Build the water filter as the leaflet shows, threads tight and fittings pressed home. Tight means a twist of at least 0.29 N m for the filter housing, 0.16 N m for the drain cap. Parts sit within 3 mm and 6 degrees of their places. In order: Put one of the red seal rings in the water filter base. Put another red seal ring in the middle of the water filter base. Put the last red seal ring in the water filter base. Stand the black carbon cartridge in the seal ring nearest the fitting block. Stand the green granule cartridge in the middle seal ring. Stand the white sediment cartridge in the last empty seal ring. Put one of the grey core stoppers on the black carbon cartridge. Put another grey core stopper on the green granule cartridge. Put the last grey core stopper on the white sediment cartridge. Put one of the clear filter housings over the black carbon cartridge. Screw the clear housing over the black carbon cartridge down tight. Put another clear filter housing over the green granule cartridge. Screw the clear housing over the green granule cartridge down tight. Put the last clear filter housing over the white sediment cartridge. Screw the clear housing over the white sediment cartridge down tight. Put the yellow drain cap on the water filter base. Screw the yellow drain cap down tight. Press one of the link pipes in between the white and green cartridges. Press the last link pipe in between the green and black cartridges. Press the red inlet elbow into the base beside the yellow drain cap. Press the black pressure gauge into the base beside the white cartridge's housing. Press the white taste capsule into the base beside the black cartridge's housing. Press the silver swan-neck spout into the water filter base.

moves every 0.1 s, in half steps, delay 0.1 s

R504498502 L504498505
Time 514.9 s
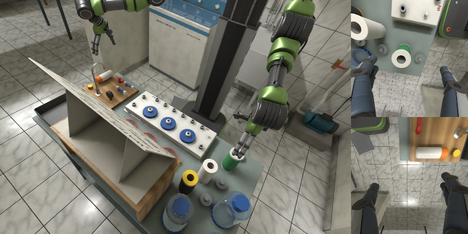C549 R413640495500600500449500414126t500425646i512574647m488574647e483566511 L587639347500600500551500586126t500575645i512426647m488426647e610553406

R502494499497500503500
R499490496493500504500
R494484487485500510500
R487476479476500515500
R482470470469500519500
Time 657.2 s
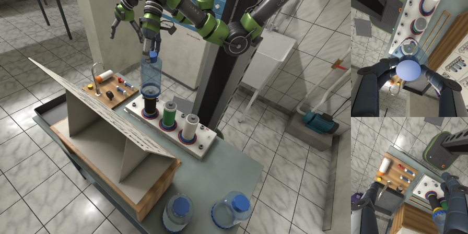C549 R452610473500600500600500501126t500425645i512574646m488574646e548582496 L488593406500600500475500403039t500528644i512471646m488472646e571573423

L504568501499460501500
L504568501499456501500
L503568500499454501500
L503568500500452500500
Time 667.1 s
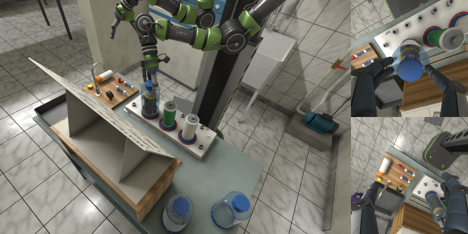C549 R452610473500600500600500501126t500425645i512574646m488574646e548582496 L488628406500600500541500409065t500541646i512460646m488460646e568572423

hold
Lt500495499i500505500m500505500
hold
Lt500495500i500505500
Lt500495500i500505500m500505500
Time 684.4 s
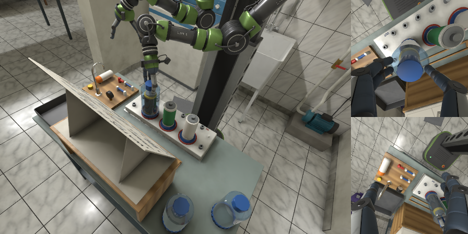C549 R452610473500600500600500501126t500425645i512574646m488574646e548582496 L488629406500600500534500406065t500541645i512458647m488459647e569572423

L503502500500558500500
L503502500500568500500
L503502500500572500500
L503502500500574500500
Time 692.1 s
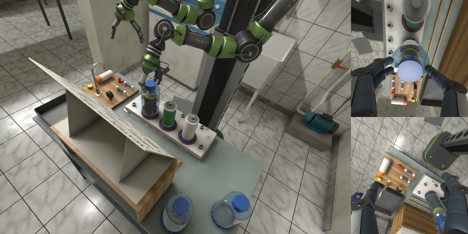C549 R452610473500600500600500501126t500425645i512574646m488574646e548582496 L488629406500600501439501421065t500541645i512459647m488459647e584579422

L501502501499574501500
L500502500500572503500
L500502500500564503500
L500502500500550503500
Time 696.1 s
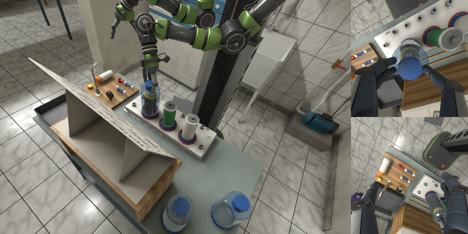C549 R452610473500600500600500501126t500425645i512574646m488574646e548582496 L488627406500600500541500409051t500535645i512466647m488466647e568572423

Lt500495500i500506500m500505500
Lt500501500i500506500m500506500
Lt500501500i500506500m500506500
Li500501500m500506500
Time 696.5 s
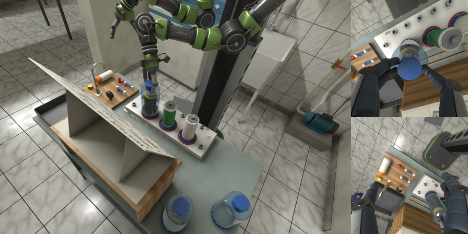C549 R452610473500600500600500501126t500425645i512574646m488574646e548582496 L488627406500600500541500409044t500533646i512472647m488471647e568572423

Lt500493499i500504499m500503499
Lt500486497i500508497m500506498
Lt500482495i500512496m500510496
Lm500511497
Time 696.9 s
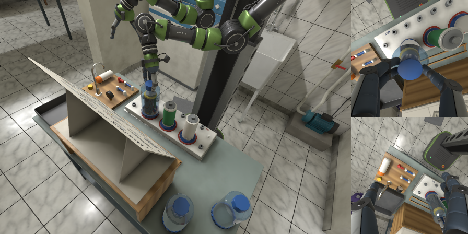C549 R452610473500600500600500501126t500425645i512574646m488574646e548582496 L488628406500600500541500409041t500531645i512473647m488473647e568572423

Lt500484496i500513497m500512497
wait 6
L501498501500506500500
L501498501500516500500
L501498501500524500500
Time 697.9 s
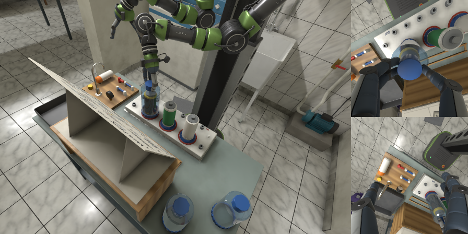C549 R452610473500600500600500501126t500425645i512574646m488574646e548582496 L488628406500600500540500408040t500530645i512474647m488473646e568572423

L501498501500532500500
L501498501500546500500
L501498501500558500500
L501498501499568501500
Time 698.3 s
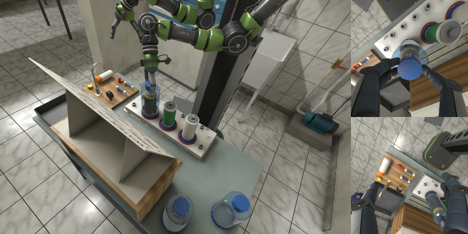C549 R452610473500600500600500501126t500425645i512574646m488574646e548582496 L488628406500600500522500402040t500530645i512474647m488473646e570573423

L501498501500572503500
L501498501500572503500
L501498501499574501500
L501498501499574501500
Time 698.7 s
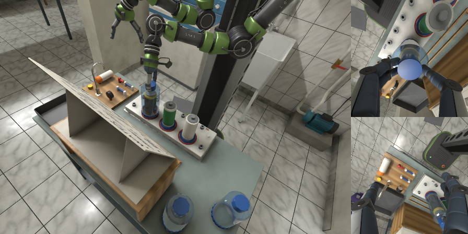C549 R452610473500600500600500501126t500425645i512574646m488574646e548582496 L488628406500600500484500401040t500530645i512474647m488473646e576576423

L501498501500574500500
L501498501501572501500
L501498501501572501500
L501498501500574503500
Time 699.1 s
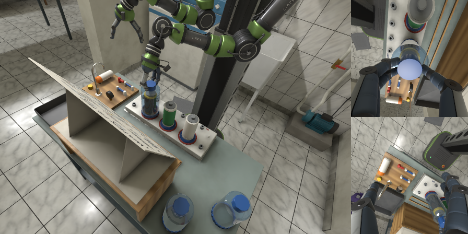C549 R452610473500600500600500501126t500425645i512574646m488574646e548582496 L488628406500600501447501415040t500530645i512473647m488473646e583579422

L501498501499574501500
L501498501499574501500
L501498501499570501500
L501498501501562501500
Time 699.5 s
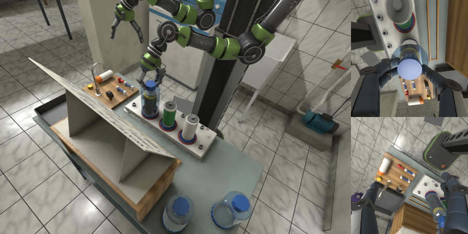C549 R452610473500600500600500501126t500425645i512574646m488574646e548582496 L488628406500600500418500442040t500530645i512473647m488473646e588580421

L501498501501550501500
L501498501501532501500
hold
hold
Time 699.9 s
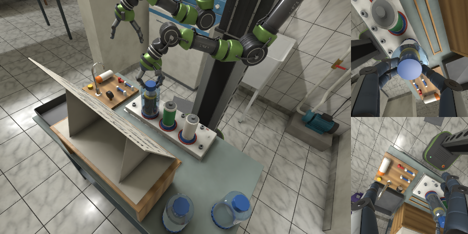C549 R452610473500600500600500501126t500425645i512574646m488574646e548582496 L488628406500600500406500465040t500530645i512473647m488473647e590581420

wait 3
Lt500492499i500507499m500506499
Lt500501500i500501500m500501500
Lt500502500i500499500m500499500
Lt500503500i500497500m500497500
Lt500503500i500496500m500496500
Lt500507500i500490499m500491499
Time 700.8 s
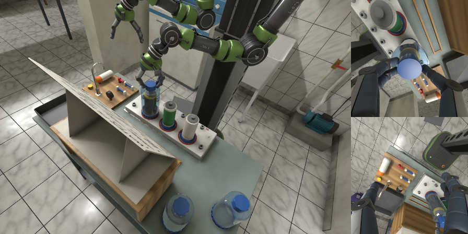C549 R452610473500600500600500501126t500425645i512574646m488574646e548582496 L488628406500600501406500467045t500533645i512471647m488471647e590581420

Lt500507500i500488499m500490499
Lt500506500i500492499
Li500497500m500496500
hold
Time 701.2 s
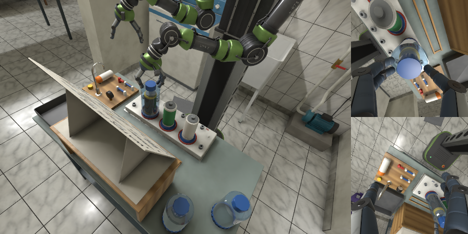C549 R452610473500600500600500501126t500425645i512574646m488574646e548582496 L488628406500600501406500467062t500540645i512460646m488461646e590581420

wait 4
L503500500
hold
hold
L503498500500488500500
L503498500500472500500
L504498501500450500500
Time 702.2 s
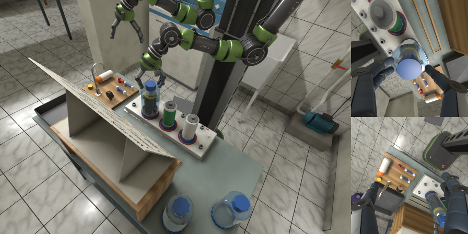C549 R452610473500600500600500501126t500425645i512574646m488574646e548582496 L488628406500600501406500466064t500541645i512460647m488460646e590581420

L503498503500432500500
L501498501499420501500
L501498501499416501500
L503500500497414500500
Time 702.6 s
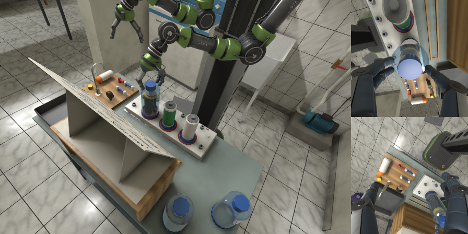C549 R452610473500600500600500501126t500425645i512574646m488574646e548582496 L488628406500600501421501438064t500541645i512460647m488460646e588581421

L501498501499412499500
L501498499499412499500
L500498500500412500500
L503498500499412501500
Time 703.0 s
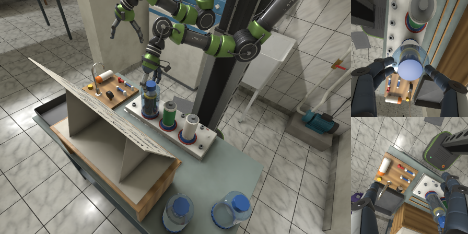C549 R452610473500600500600500501126t500425645i512574646m488574646e548582496 L488628406500600501458501409064t500541645i512460647m488460646e582579423

L503496500499414501500
L503496500499414499500
L503498500499416499500
L501498499499426499500
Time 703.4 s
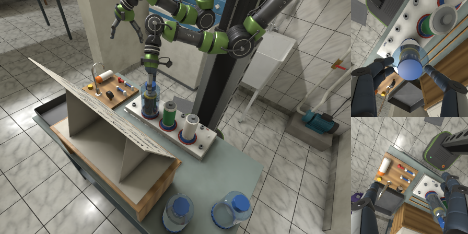C549 R452610473500600500600500501126t500425645i512574646m488574646e548582496 L488628406499600500504500400064t500541645i512460647m488460646e575575423

L501498499500440500500
L503498500500462500500
hold
hold
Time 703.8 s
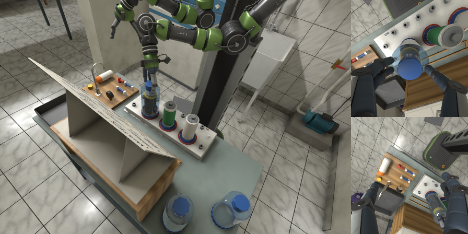C549 R452610473500600500600500501126t500425645i512574646m488574646e548582496 L488628406499600500538500408064t500541645i512460647m488460646e568572423

hold
hold
hold
Lt500495500i500505500m500505500
hold
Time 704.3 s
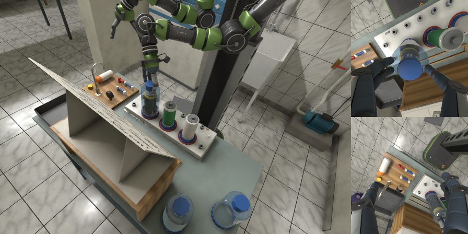C549 R452610473500600500600500501126t500425645i512574646m488574646e548582496 L488628406499600500541500409064t500541645i512460647m488460646e568572423

Lt500495500i500505500m500505500
Lt500495500i500505500m500505500
Lt500495500i500505500m500505500
Lt500495500i500505500m500505500
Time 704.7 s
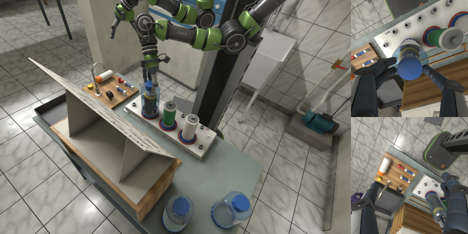C549 R452610473500600500600500501126t500425645i512574646m488574646e548582496 L488628406499600500541500409051t500534645i512466647m488466646e568572423

Lt500495500i500505500m500505500
Lt500501500i500505500m500505500
Lt500501500i500505500m500505500
Li500501500m500505500
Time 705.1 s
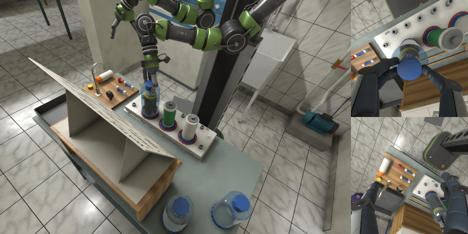C549 R452610473500600500600500501126t500425645i512574646m488574646e548582496 L488628406499600500541500409044t500532645i512471647m488471647e568572423

Lt500493499i500503499m500502499
L503498500t500487497i500507498m500506498
Lt500482495i500511497m500509497
Lt500484496m500510498
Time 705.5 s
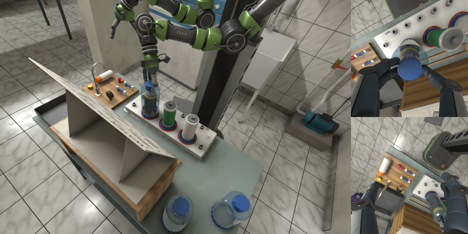C549 R452610473500600500600500501126t500425645i512574646m488574646e548582496 L488628406500600500541500409041t500531645i512473647m488473646e568572423

Li500512497m500511497
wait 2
L501498501500508500500
L501500501500516500500
L501500501500524500500
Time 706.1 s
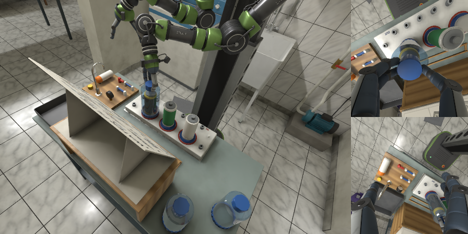C549 R452610473500600500600500501126t500425645i512574646m488574646e548582496 L488628406500600500540500408040t500530645i512473646m488473646e568572423

L501500501500532500500
L501500501500546500500
L501500501500558500500
L501500501500568500500
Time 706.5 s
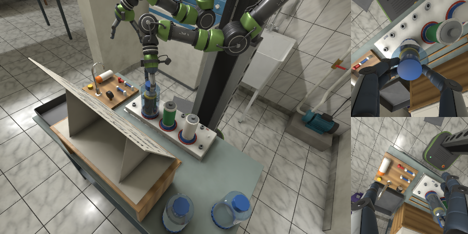C549 R452610473500600500600500501126t500425645i512574646m488574646e548582496 L488628406500600500522500402040t500530645i512473646m488473646e570573423

L501500501499572501500
L501500501499574501500
L501500501499574501500
L501500501500574500500
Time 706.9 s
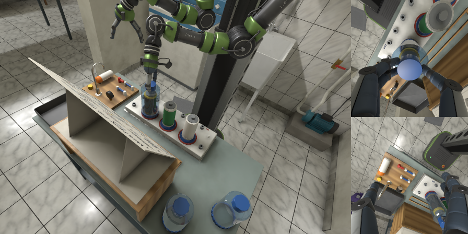C549 R452610473500600500600500501126t500425645i512574646m488574646e548582496 L488628406500600500484500401040t500530645i512473646m488473646e576576423

L503500500501574501500
L503500500501572501500
L503500500500572503500
L501500501499572501500
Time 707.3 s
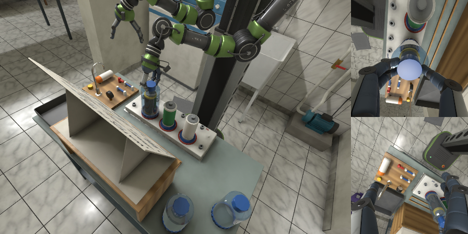C549 R452610473500600500600500501126t500425645i512574646m488574646e548582496 L488628406500600501447501415040t500530645i512473646m488473646e583579422

L501498501499574501500
L501498501500574500500
L501498501501572501500
L501498501501562501500
